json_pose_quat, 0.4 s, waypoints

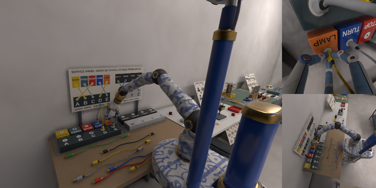R 702 156 70, 28 35 -89, 59 67 45, 10, tips 0 -9 144, 13 9 145, -13 7 146. Base. Camera -284 596 611, 76 -58 -30, -59 -81 6
{"arm": {"position": [0.702, 0.156, 0.070], "rotation": [0.072, 0.341, 0.912, 0.217], "gripper": 0.010, "thumb": [0.000, -0.009, 0.144], "index": [0.013, 0.009, 0.145], "middle": [-0.013, 0.007, 0.146]}, "base": [0.000, 0.000, 0.000]}

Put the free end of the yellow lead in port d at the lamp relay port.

{"arm": {"position": [0.701, 0.157, 0.079], "rotation": [0.063, 0.343, 0.917, 0.194], "gripper": 0.014, "thumb": [0.000, -0.012, 0.145], "index": [0.014, 0.010, 0.146], "middle": [-0.015, 0.009, 0.146]}, "base": [0.000, 0.000, 0.001]}
